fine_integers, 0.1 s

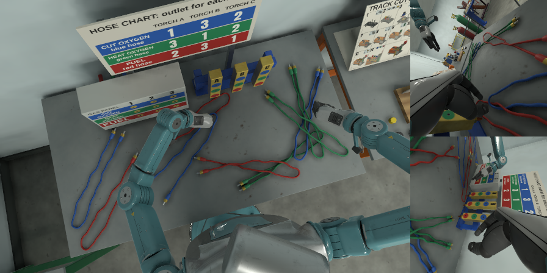R 450 -396 253, 57 -30 -77, 47 88 0, 9, tips 15 29 124, 15 63 125, 6 44 74. L 548 7 96, 32 -14 -94, 31 95 -3, 7, tips 15 -31 125, 15 -63 126, 6 -44 75. Base. Camera 264 85 1274, 18 -5 -98, -26 -96 0
44970,-39588,25305,5875,23867,-2196,943,1515,2907,12417,1521,6324,12499,618,4376,7443,54836,744,9632,4365,27588,-1236,712,1493,-3110,12457,1524,-6253,12574,642,-4391,7459,0,0,0

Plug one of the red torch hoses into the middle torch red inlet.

44966,-39599,25299,5876,23868,-2176,970,1522,2901,12419,1492,6390,12508,612,4363,7439,54304,-2920,7711,7558,26271,-2386,723,1482,-3122,12456,1513,-6244,12573,628,-4405,7389,1,-7,-1
